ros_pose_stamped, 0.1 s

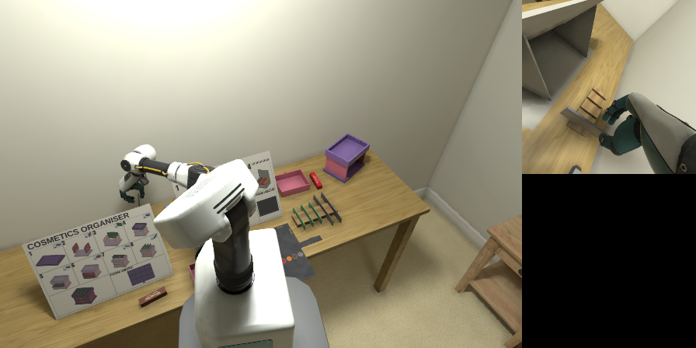R 373 -696 946, -10 -12 -99, 98 17 -12, 23, tips 15 28 124, 24 66 126, 7 66 125, -10 40 66, -21 39 60. Base. Camera -23 314 1981, -8 -72 -69, -99 14 -2
pose: {position: {x: 0.3730, y: -0.6956, z: 0.9459}, orientation: {x: -0.641, y: -0.763, z: 0.078, w: 0.001}}
gripper: {position: 0.0227}
thumb: {thumb_x: 0.0153, thumb_y: 0.0281, thumb_z: 0.1241}
index: {index_x: 0.0242, index_y: 0.0659, index_z: 0.1257}
middle: {middle_x: 0.0067, middle_y: 0.0657, middle_z: 0.1255}
ring: {ring_x: -0.0099, ring_y: 0.0401, ring_z: 0.0659}
little: {little_x: -0.0211, little_y: 0.0395, little_z: 0.0597}
base: {forward: 0.0000, left: 0.0000, turn_left: 0.000}

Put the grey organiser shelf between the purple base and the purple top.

pose: {position: {x: 0.3767, y: -0.6964, z: 0.9267}, orientation: {x: -0.641, y: -0.763, z: 0.078, w: -0.003}}
gripper: {position: 0.0226}
thumb: {thumb_x: 0.0151, thumb_y: 0.0276, thumb_z: 0.1243}
middle: {middle_x: 0.0067, middle_y: 0.0656, middle_z: 0.1255}
ring: {ring_x: -0.0103, ring_y: 0.0403, ring_z: 0.0653}
little: {little_x: -0.0208, little_y: 0.0395, little_z: 0.0597}
